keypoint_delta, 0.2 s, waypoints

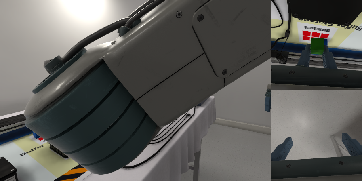R 691 259 730, 0 100 0, -99 0 -16, 110. L -307 215 539, -53 79 31, -51 0 -86, 24. Camera 289, -1 20 98, 100 3 0

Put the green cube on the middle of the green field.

R500500500500501500500500500 L522498533510500522504500501
